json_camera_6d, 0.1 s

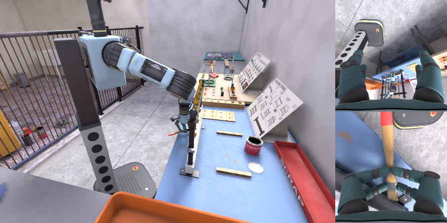R 98 128 1018, 1 89 46, -46 -41 79, 0, tips 19 -9 108, 19 8 108, -19 17 108, -19 -14 108. L -297 -377 1390, 23 96 15, 84 -27 46, 112, tips 18 66 131, 19 -66 131, -19 -66 131, -19 66 131. Base. Camera 618, -3 -88 -47
{"right": {"position": [0.098, 0.128, 1.018], "rotation": [-0.885, 0.223, -0.408, -0.465, -0.406, 0.787], "gripper": 0.000, "thumb": [0.019, -0.009, 0.108], "index": [0.019, 0.008, 0.108], "middle": [-0.019, 0.017, 0.108], "ring": [-0.019, -0.014, 0.108]}, "left": {"position": [-0.297, -0.377, 1.390], "rotation": [-0.485, -0.018, 0.874, 0.843, -0.273, 0.463], "gripper": 0.112, "thumb": [0.018, 0.066, 0.131], "index": [0.019, -0.066, 0.131], "middle": [-0.019, -0.066, 0.131], "ring": [-0.019, 0.066, 0.131]}, "base": [0.000, 0.000, 0.000]}

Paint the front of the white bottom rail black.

{"right": {"position": [0.085, 0.153, 0.973], "rotation": [-0.892, 0.213, -0.400, -0.453, -0.407, 0.793], "gripper": 0.000, "thumb": [0.019, 0.003, 0.096], "index": [0.019, -0.004, 0.100], "middle": [-0.019, 0.002, 0.098], "ring": [-0.019, 0.002, 0.091]}, "left": {"position": [-0.296, -0.377, 1.390], "rotation": [-0.486, -0.020, 0.874, 0.843, -0.273, 0.462], "gripper": 0.112, "thumb": [0.018, 0.066, 0.131], "index": [0.019, -0.066, 0.131], "middle": [-0.019, -0.066, 0.131], "ring": [-0.019, 0.066, 0.131]}, "base": [0.000, 0.000, 0.000]}
